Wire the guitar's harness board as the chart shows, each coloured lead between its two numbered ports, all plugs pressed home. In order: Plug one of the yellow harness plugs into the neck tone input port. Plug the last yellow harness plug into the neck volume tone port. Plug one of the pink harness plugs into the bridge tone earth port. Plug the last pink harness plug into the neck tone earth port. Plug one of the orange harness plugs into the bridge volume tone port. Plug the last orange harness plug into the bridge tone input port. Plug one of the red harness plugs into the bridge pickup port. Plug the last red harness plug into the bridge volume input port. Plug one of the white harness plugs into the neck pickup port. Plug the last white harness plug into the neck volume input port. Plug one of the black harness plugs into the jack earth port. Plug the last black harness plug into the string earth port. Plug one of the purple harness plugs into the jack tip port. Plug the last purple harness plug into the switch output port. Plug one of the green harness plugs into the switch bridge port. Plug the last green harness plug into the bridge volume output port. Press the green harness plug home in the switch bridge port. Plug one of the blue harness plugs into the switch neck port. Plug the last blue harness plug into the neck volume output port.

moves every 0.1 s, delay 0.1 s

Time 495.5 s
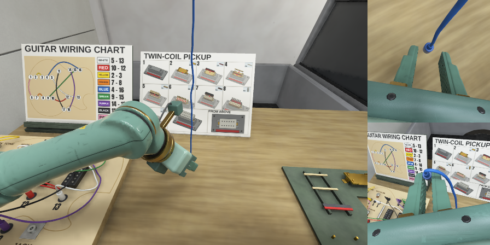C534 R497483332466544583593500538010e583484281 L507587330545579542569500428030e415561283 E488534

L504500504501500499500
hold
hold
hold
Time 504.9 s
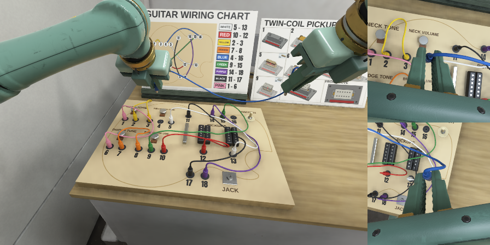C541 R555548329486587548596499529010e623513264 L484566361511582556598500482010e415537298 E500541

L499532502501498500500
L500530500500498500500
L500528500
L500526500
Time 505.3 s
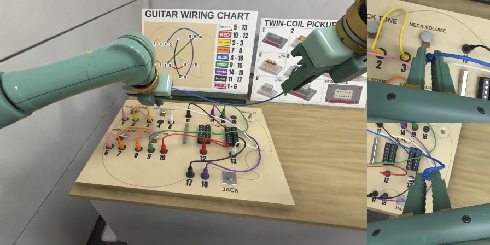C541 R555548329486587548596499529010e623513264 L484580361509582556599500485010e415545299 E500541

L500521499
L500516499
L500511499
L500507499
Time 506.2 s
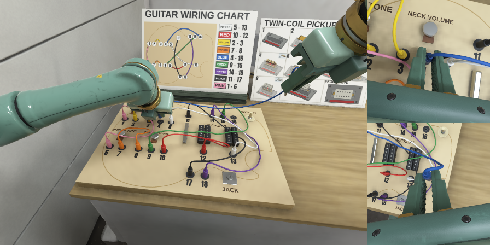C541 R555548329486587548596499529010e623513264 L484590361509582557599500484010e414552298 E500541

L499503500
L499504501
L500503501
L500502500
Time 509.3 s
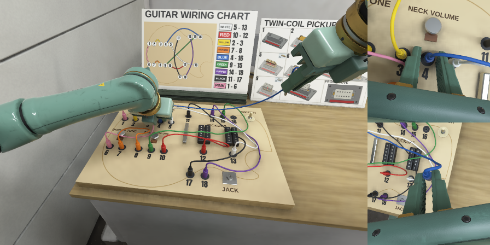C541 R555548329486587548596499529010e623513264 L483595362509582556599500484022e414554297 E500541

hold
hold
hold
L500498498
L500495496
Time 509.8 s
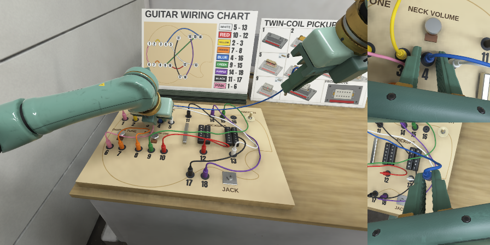C541 R555548329486587548596499529010e623513264 L483595362509582556599500484022e414554297 E500541

L499491494
L498488492
L498484490
L498480488
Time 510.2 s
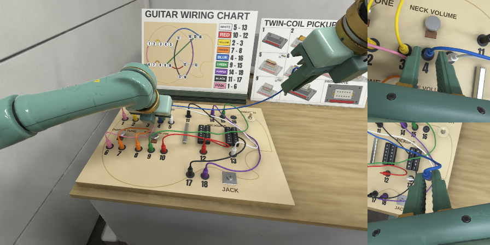C541 R555548329486587548596500529010e623513264 L483591359509582556599500484022e413553297 E500541

L498476488
L498474489500502500505
L498471488499505500500
L497469486499507501504
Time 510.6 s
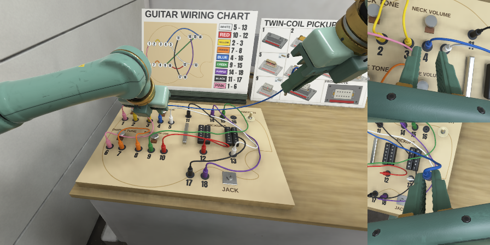C541 R555548329486587548596500529010e623513264 L482581354511582556598500482027e410547297 E500541

L495469482498509501500
L496470479498512501500
L495470477497514501500
L494471476497515501505
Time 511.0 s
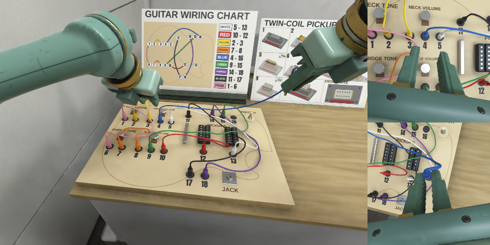C541 R555548329486587548596500529010e623513264 L480567346518583552594501467026e405540294 E500541

L494472476497515501500
L495473477497514501500
L496477480498512501500
L496482484498510501500
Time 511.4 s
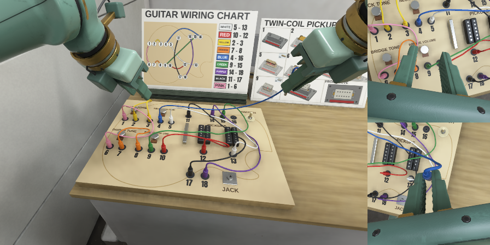C541 R555548329486587548596500529010e623513264 L478556337527585545586500448031e399534290 E500541

L497487489498507501500
L498492493499504501505
L499496497500502500500
L500498499500501500497
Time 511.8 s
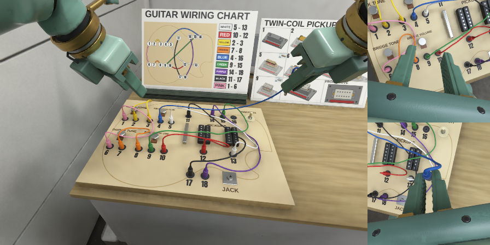C541 R555548329486587548596499529010e623513264 L477551332530586541580501441036e397531288 E500541

hold
hold
L500500499
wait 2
R500499503500501500500
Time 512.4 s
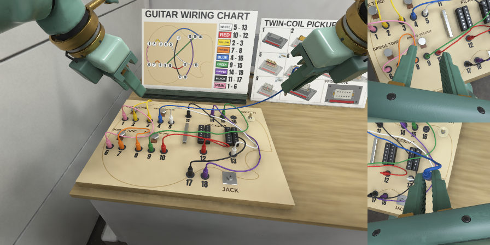C541 R555548329486587548596499529010e623513264 L477551332530586541580500440033e397531288 E500541

R499499507501502500500
R498500512501503500500
R497500517502505500500
R497500523503507501500
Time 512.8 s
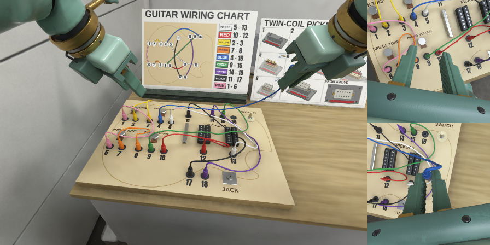C541 R555548333488586549597499525010e622512266 L477551332530586541580500440033e397531288 E500541

R497500528503508501500
R496499531503509501500
R495499532504509500500
R495501531504509500500
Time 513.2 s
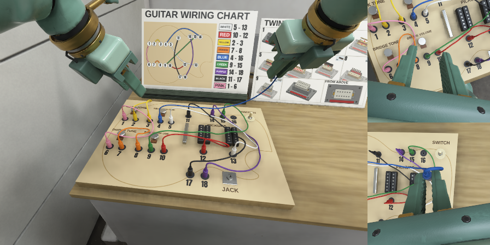C541 R553548345493584554599500513010e616511272 L477551332530586541580501440033e397531288 E500541

R495502531503510501500
R493504531502510501500
R492505530502509500500
R491509526502509500500
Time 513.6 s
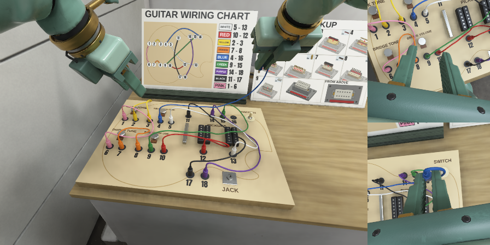C541 R551550359501583556600500499010e607510281 L477551332530586541580501440033e397531288 E500541

R491512522501508500500
R492516516501506500500
R493519509501503500500
R493523501
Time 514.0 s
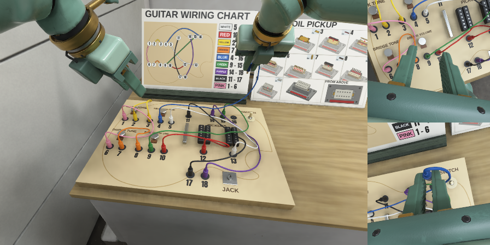C541 R547556368507582557599500488010e598512288 L477551332530586541580500440033e397531288 E500541

R493525494500498500500
R494526488500496500500
R496525486500495500500
R498521487500496500500
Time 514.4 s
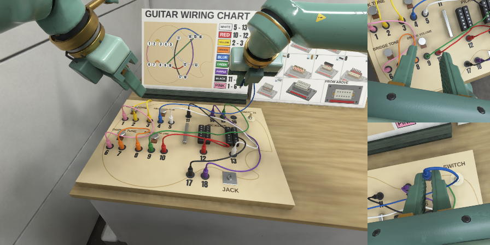C541 R544567365505582558600500492010e599517289 L477551332530586541580500440033e397531288 E500541

R498518490500497500500
R498512492499498500500
R499507495499498500500
R500503497
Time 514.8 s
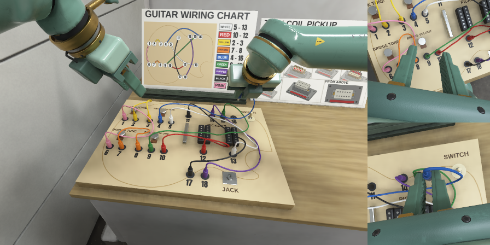C541 R544573361503582557600500496010e601520289 L477551332530586541580500440033e397531288 E500541

hold
hold
hold
R500501500
R500503500501500500500
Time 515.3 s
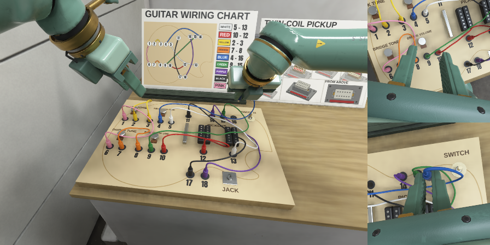C541 R544574361502582557600500497010e602521289 L477551332530586541580500440033e397531288 E500541

R500506501
R500509501
R500512501
R501515502
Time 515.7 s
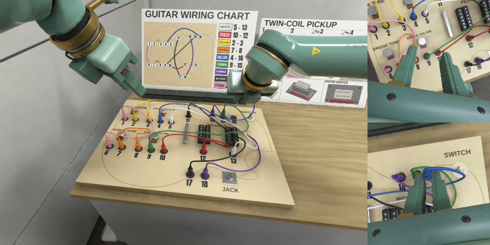C541 R544578362502582558600500497010e602522289 L477551332530586541580500440033e397531288 E500541

R501516501500501500500
R500517500
R499516500
R500514501
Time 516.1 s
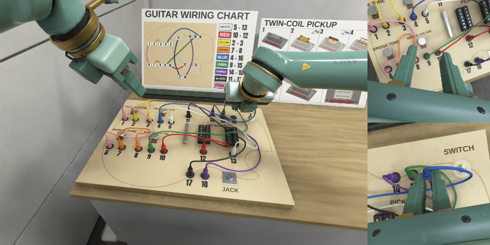C541 R544585362503582557600500496010e601526291 L477551332530586541580500440033e397531288 E500541

R501512502
R501510503
R500506504
R501503504
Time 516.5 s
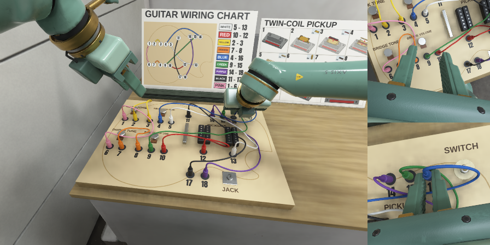C541 R544590364503582558600500496010e601529292 L477551332530586541580500440033e397531288 E500541

R501501504
R501500502
hold
hold
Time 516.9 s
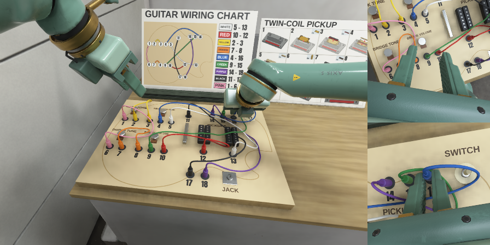C541 R544591365503582558600500496010e600530292 L477551332530586541580500440033e397531288 E500541

R500500500
R501501500
R501502500
R501503500
R500503500
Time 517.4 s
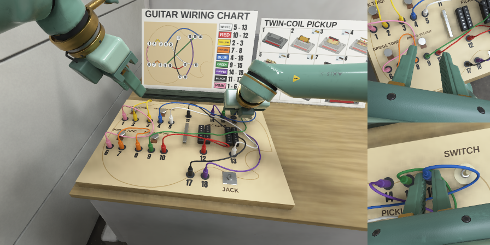C541 R545592365503582558600500496010e600530292 L477551332530586541580500440033e397531288 E500541

R500503499
R500502499
R500502499
R500503500
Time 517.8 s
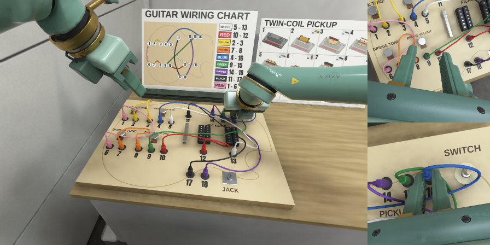C541 R545593365503582558600500496010e600531292 L477551332530586541580500440033e397531288 E500541

R500504500
R500504500
R501505500
R501506501
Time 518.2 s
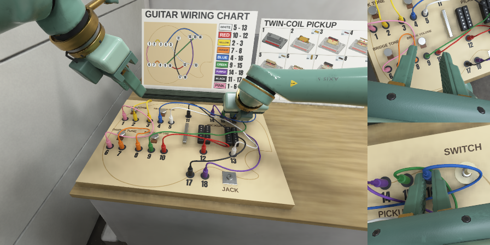C541 R545594365503581558600500496010e600532293 L477551332530586541580500440033e397531289 E500541

R501507501
R501508500
R501508500
hold
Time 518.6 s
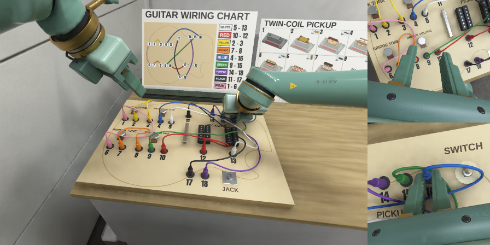C541 R545595366502581558600500496010e600532293 L477551332530586541580500440033e397531289 E500541

hold
R501503500
R501501500
R501499500
R501498500
R501497500
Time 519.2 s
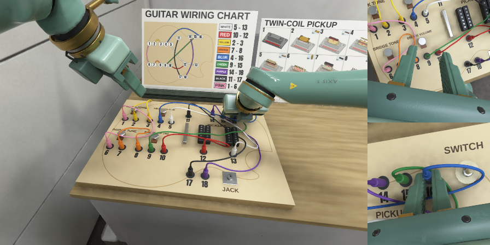C541 R545595365502582558600500496010e601532292 L477551332530586541580500440033e397531288 E500541

R501496500
hold
R501495500501500500500
hold
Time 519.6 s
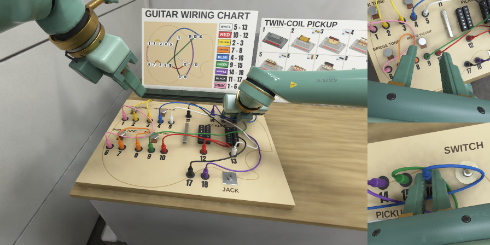C541 R545595365502582557600500496010e600532292 L477551332530586541580500440033e397531288 E500541

hold
R501497500
R501498500501500500514
R501498500501500500512
hold
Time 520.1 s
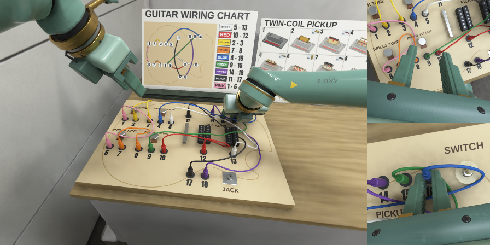C541 R545595365502582557600500497012e601532292 L477551332530586541580500440033e397531288 E500541

hold
hold
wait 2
R500498498
R499495496
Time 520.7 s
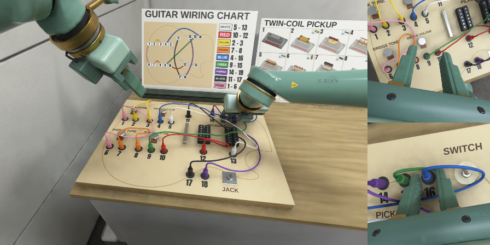C541 R545595365502582558600500496022e601532292 L477551332530586541580500440033e397531288 E500541

R500490494
R500486491
R500482488
R500477487
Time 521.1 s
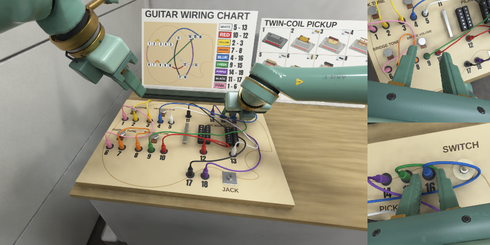C541 R545591363502582558600500496022e602530291 L477551332530586541580500440033e397531288 E500541

R502474484
R505472481499499499506
R508470477498497499500
R510469474498496500500
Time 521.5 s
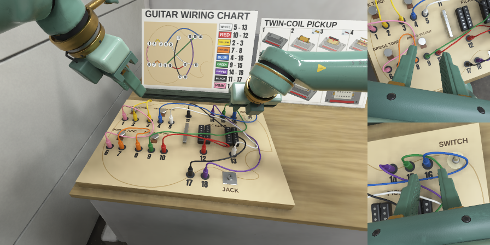C541 R546581356502582558600500497028e606523287 L477551332530586541580500440033e397531288 E500541

R514470471498496500500
R516472468497496500500
R516473466497496500500
R515472466497495499503
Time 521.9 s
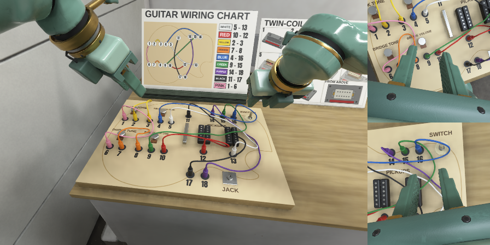C541 R551568344498583555600500503028e615517277 L477551332530586541580500440033e397531288 E500541

R515472466497495499500
R515475467497496500500
R513479472497496500500
R510483478497497499500
